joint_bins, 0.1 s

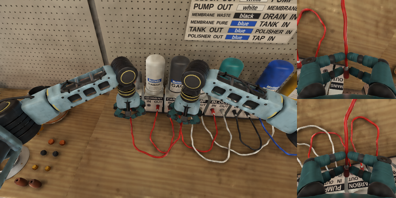R joints 74 39 -73 105 78 -99 -9, 463 -135 118, 2 -1 -100, 32 95 0, 2, tips 19 -9 109, 19 10 109, -19 13 109, -19 -13 109. L joints 75 25 -74 92 75 -99 -21, 491 73 113, 2 0 -100, -11 99 0, 2, tips 19 8 109, 19 -10 109, -19 -13 108, -19 13 108. Torso joints 705. Base. Head 0 45. Camera 136 -1 567, 71 0 -71, 0 -100 0

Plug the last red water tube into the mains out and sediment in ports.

127 125 127 122 126 130 121 0 128 128 128 128 128 128 128 128 128 128 128 128 128 124 126 118 126 132 114 0 128 128 128 128 128 128 128 128 128 128 128 128 128 128 128 128 128 128
